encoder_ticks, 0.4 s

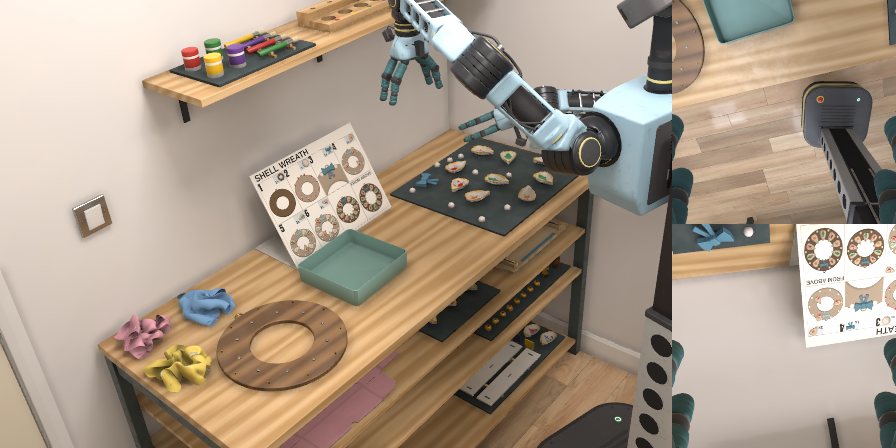R joints 56 23 -67 102 13 -62 -26, 604 23 317, 81 32 -49, -29 95 15, 112, tips 19 -66 131, 19 66 131, -19 66 131, -19 -66 131. L joints -17 140 28 77 -43 102 -78, 452 358 574, 0 0 -100, 0 -100 0, 112, tips 19 66 131, 19 -66 131, -19 -66 131, -19 66 131. Torso joints 823. Base. Camera -880 1321 1242, 75 -41 -53, -53 -84 -10
2680,2315,1282,3213,2198,1345,1756,112,19,-66,131,19,66,131,-19,66,131,-19,-66,131,1857,3646,2369,2919,1555,3206,1163,112,19,66,131,19,-66,131,-19,-66,131,-19,66,131,823,0,0,2048

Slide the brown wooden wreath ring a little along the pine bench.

2478,2359,1400,3390,2507,936,1264,112,19,-66,131,19,66,131,-19,66,131,-19,-66,131,1856,3647,2369,2918,1554,3206,1162,112,19,66,131,19,-66,131,-19,-66,131,-19,66,131,823,0,0,2048
